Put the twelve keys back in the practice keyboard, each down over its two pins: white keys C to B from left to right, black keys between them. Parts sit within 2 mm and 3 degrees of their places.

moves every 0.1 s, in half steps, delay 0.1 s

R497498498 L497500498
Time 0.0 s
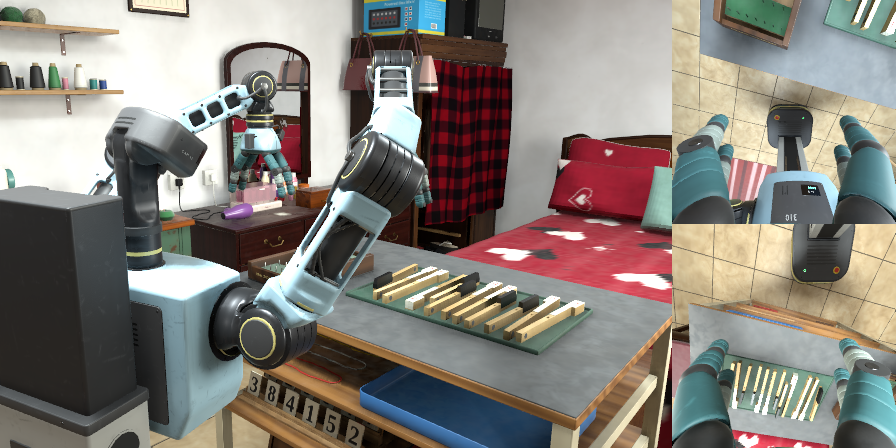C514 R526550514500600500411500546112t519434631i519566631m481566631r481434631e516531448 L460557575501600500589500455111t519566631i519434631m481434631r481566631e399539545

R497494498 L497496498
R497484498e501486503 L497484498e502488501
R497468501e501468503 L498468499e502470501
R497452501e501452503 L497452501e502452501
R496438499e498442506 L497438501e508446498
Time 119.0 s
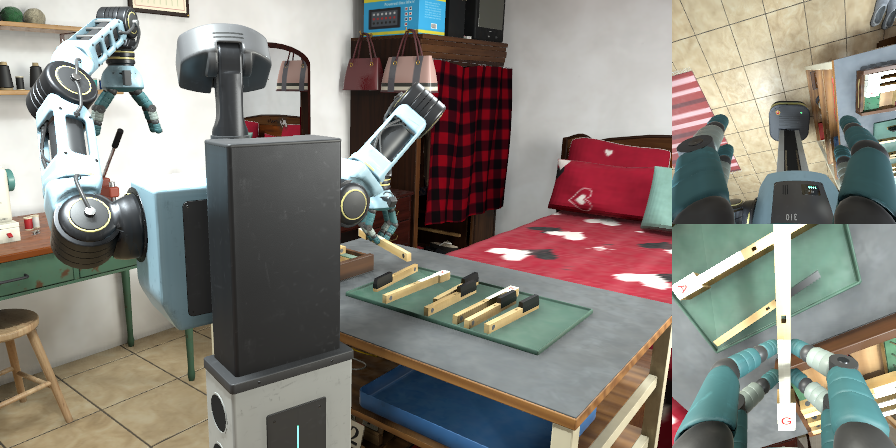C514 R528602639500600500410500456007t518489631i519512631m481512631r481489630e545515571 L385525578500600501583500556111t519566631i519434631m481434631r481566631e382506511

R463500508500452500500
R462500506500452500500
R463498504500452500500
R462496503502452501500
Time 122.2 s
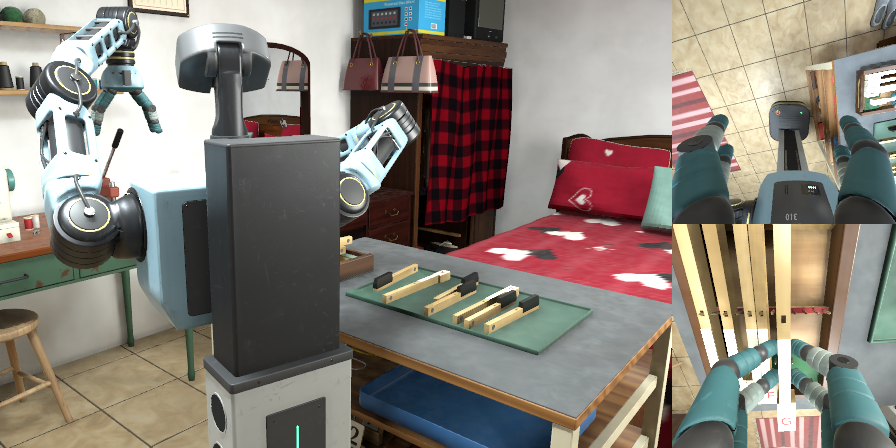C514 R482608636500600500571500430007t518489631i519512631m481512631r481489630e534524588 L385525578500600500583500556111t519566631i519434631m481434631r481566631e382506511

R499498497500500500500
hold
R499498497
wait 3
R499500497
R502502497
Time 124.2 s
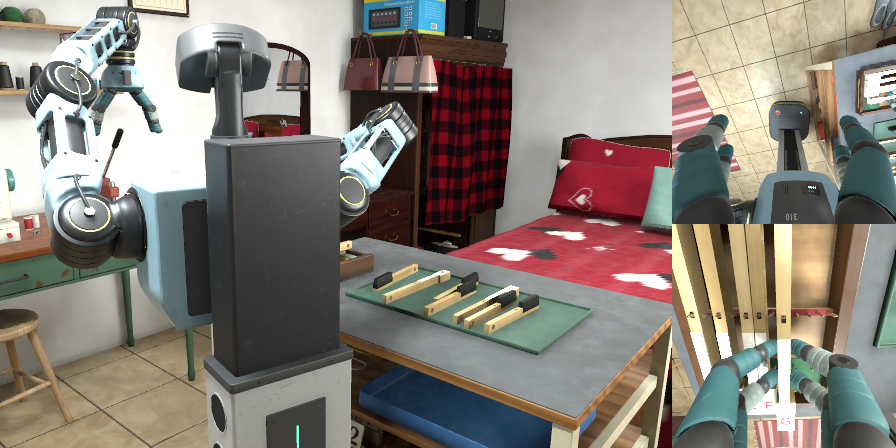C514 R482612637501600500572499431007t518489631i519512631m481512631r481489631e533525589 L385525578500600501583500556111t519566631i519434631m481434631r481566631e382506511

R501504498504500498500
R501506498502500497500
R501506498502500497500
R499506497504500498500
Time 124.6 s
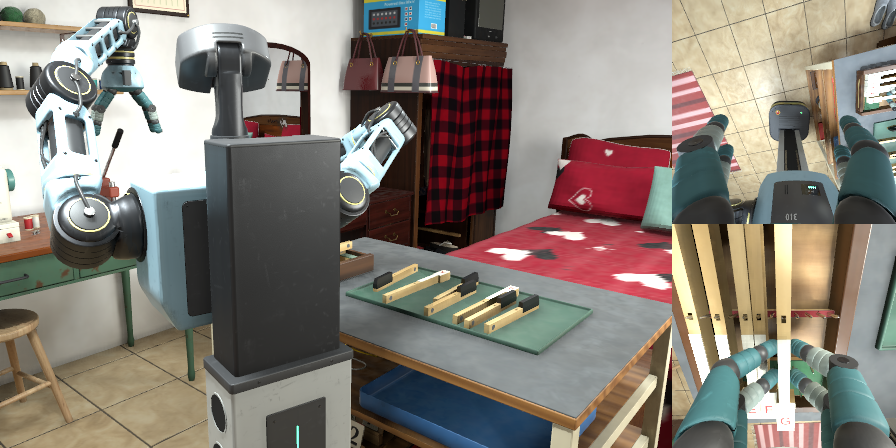C514 R482613637503600502572499430007t518489631i519512631m481511631r481488631e532524589 L385525578500600501583500556111t519566631i519434631m481434631r481566631e382506511

R501506496
hold
R501502496501500498500
R499500497
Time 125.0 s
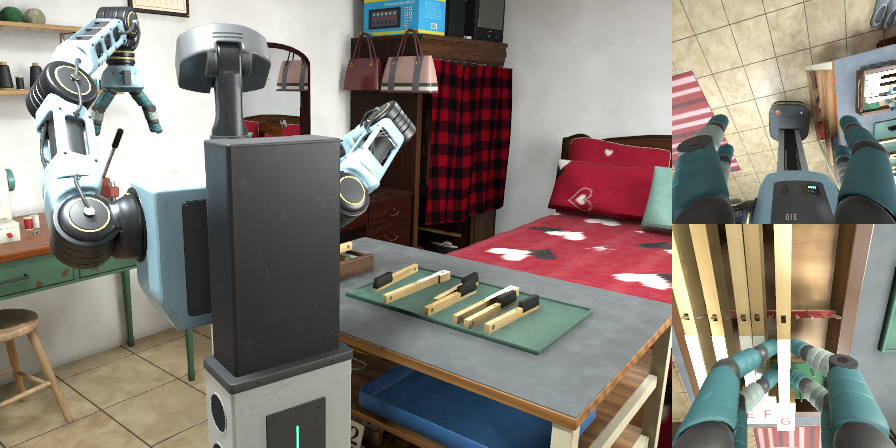C514 R482614637503600503572500430007t518489631i519512631m481511631r481488631e532524589 L385525578500600500583500556111t519566631i519434631m481434631r481566631e382506511

hold
hold
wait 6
Rt500505498i500489496m500490496r500509497
Rt500501500i500501500m500499500r500499500
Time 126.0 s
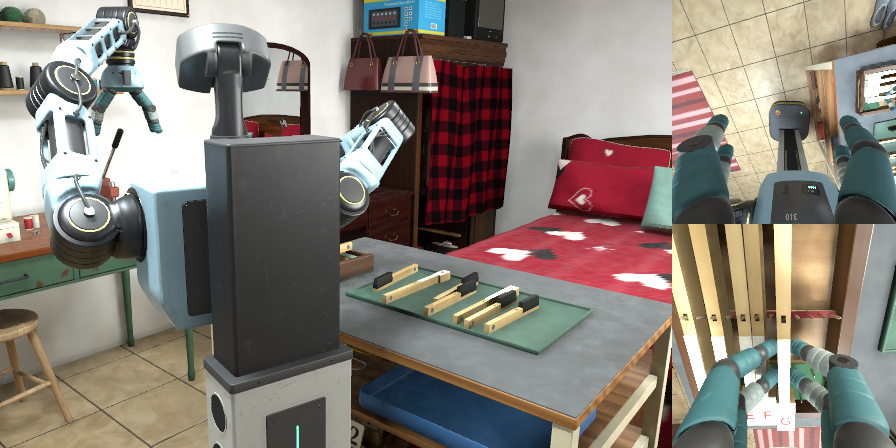C514 R482614637504600503572499430007t518488631i519512631m481512631r481488631e531524590 L385525578500600501583500556111t519566631i519434631m481434631r481566631e382506511

Rt500498500i500502500m500502500r500498500
Rt500497500i500503500m500503500r500497500
hold
Rr500498500
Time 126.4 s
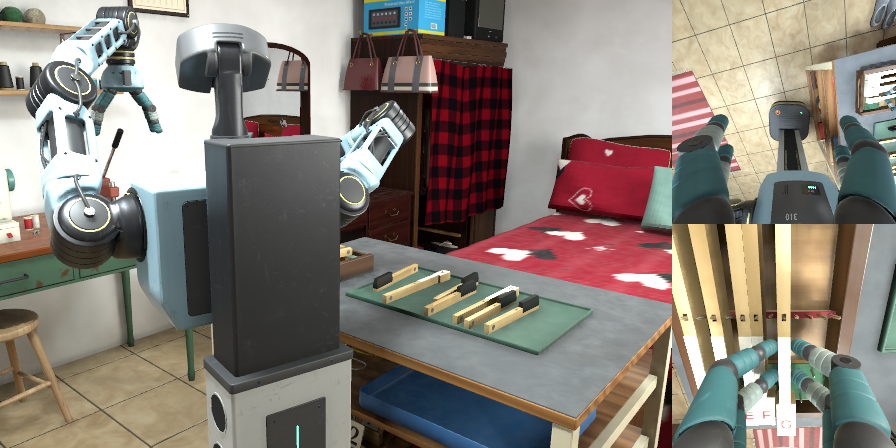C514 R482614637504600503572499430013t518486631i519515631m481515631r481486631e531524589 L385525578500600501583500556111t519566631i519434631m481434631r481566631e382506511

Rr500498500
Rr500498500
Rr500497500
Rt500498500
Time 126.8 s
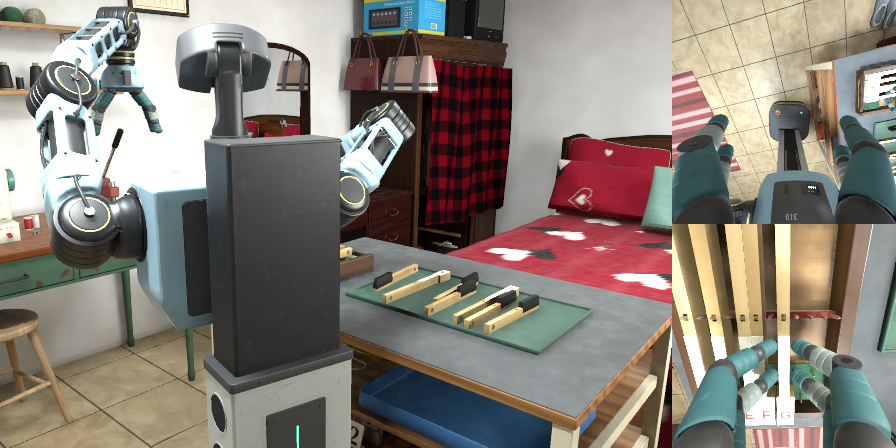C514 R482614637504600503572499430013t518486631i519515631m481515631r481486630e531524589 L385525578500600501583500556111t519566631i519434631m481434631r481566631e382506511

R499496497499502502500t500495500i500503500m500503500r500494501
R499494497t500494500r500493501
R498488499498500503500r500493502
R498484499498500503500t500495501r500493501
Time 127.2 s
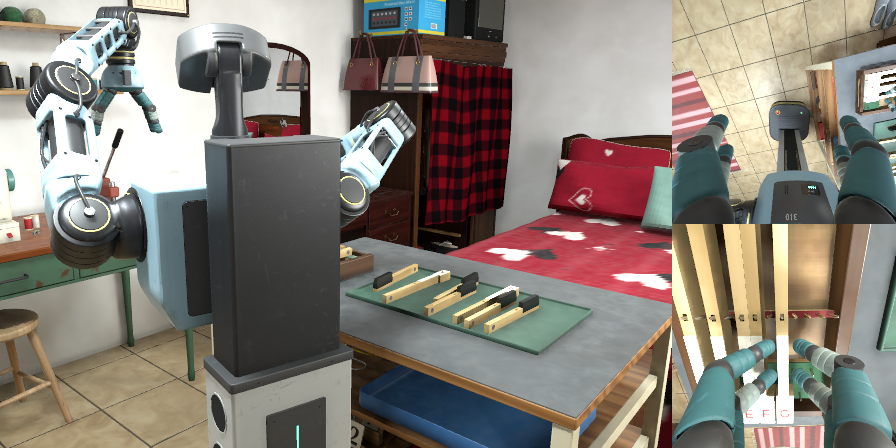C514 R482614636503600502571499430019t518483630i519517631m481517631r481484630e532524589 L385525578500600501583500556111t519566631i519434631m481434631r481566631e382506511

R498480499498500503500m500501500r500494501
R498478499496500502500r500495501
R499478497496500502500t500502499i500496498m500496498r500504499
R499482497496500502500t500506498i500491497m500491497r500512497
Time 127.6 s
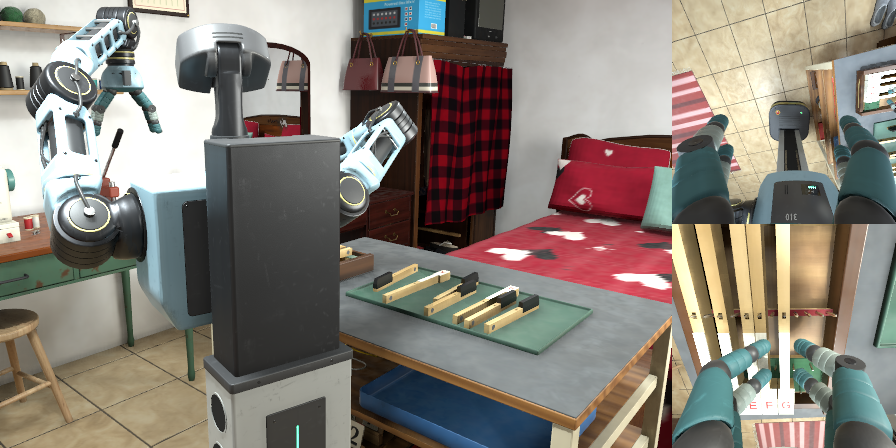C514 R482611637501600500571499430022t518479631i519517631m481518631r481478631e533524589 L385525578500600500583500556111t519566631i519434631m481434631r481566631e382506511

R501488498t500502500i500501500m500501500r500503500
Rt500502500i500498500m500498500r500504499
Rt500499501i500505501m500505501r500497501
R499498497i500504501m500504501r500497501
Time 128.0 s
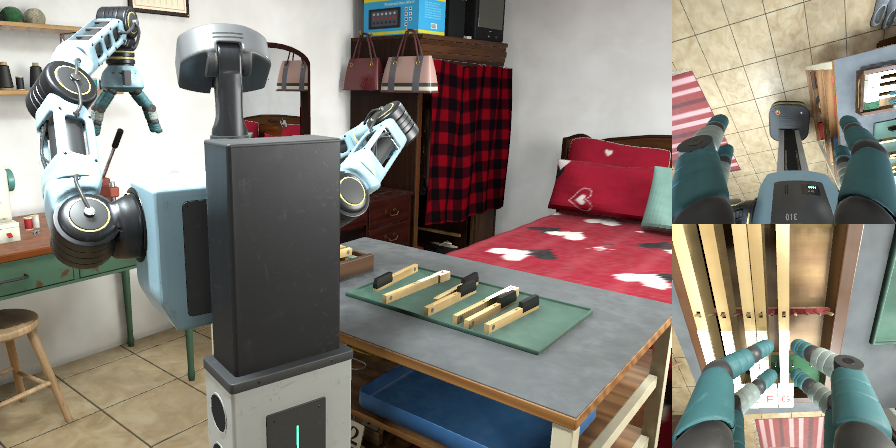C514 R482609637501600499571499430016t518482630i519515630m481515630r481484630e533524588 L385525578500600501583500556111t519566631i519434631m481434631r481566631e382506511

hold
hold
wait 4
R506488499500504500500
R512478501502508501500
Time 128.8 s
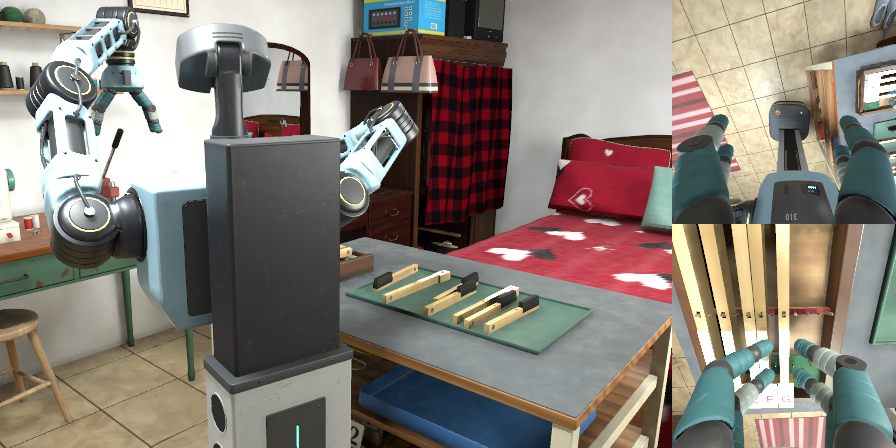C514 R482609637501600499571499430020t518482631i519518631m481518631r481482631e534524588 L385525578500600501583500556111t519566631i519434631m481434631r481566631e382506511

R520472502502516501500
R527474504500522500500
R533480506500528500500
R535484505500534500500
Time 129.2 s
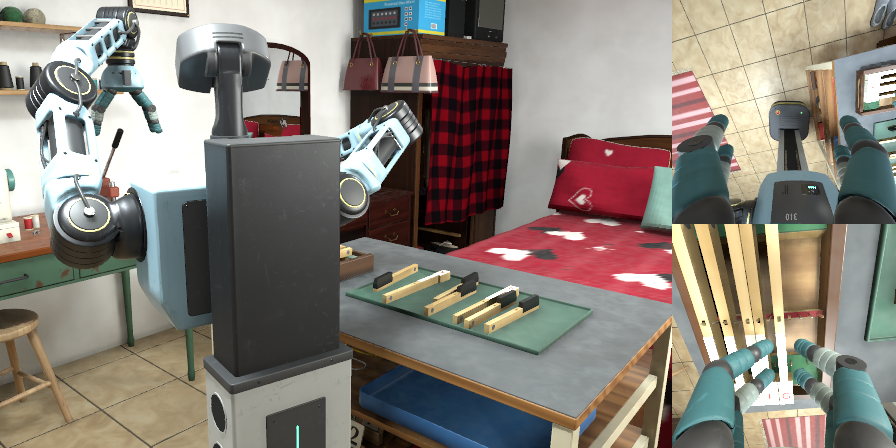C514 R486605638500600500565500424020t518482631i519518631m481519631r481482631e537523586 L385525578500600501583500556111t519566631i519434631m481434631r481566631e382506511

R537488506500540500500
R540488506500546500500i500499500m500499500r500502500
R542490507499548497500t500504499i500493498m500494498r500507498
R542490507499548497500t501500500i500499500m500499500r500501500
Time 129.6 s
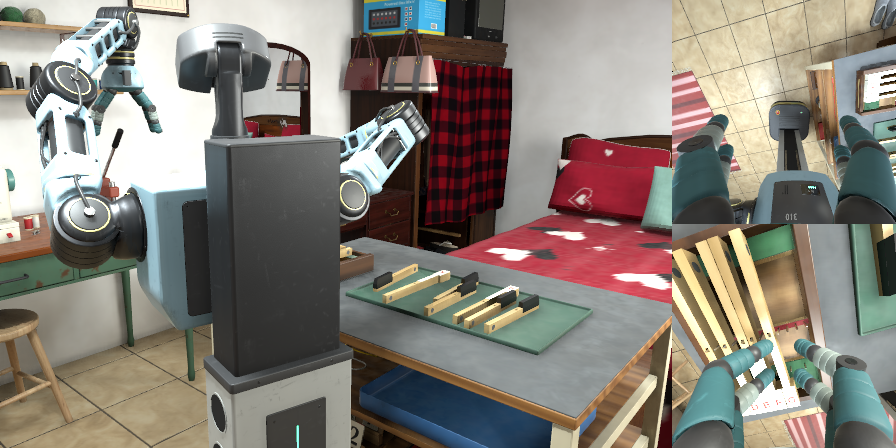C514 R491604639499600500549500413020t518482631i519518631m481518631r481482631e539523584 L385525578500600500583500556111t519566631i519434631m481434631r481566631e382506511

R541492504499548497500t500500501r500499500
R539492503501548498500t500499501
R539494503501548498500
R538494502500548500500
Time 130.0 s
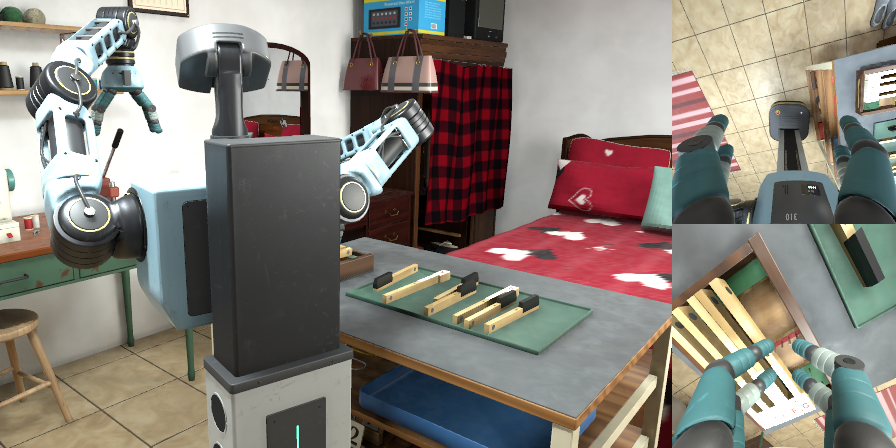C514 R498603640500600499523499403018t519482631i519517631m481517631r481483631e541523582 L385525578500600500583500556111t519566631i519434631m481434631r481566631e382506511

R539496500500548500500i500501500
R538496497500548500500
R540498498501548498500
R540496498501548498500
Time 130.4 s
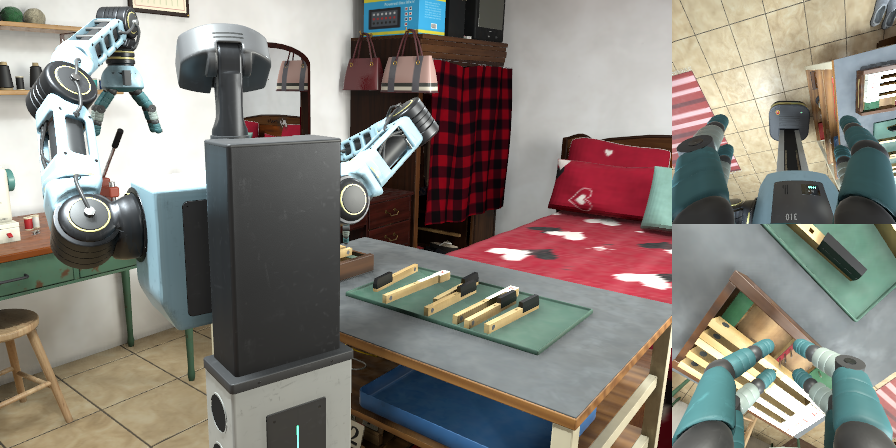C514 R504602641499600500495500400019t519482631i519517631m481517631r481483631e543522580 L385525578500600500583500556111t519566631i519434631m481434631r481566631e382506511

R540496498501550498500
R541496497500550500500
R543498493498548499500
R545498492498548499500
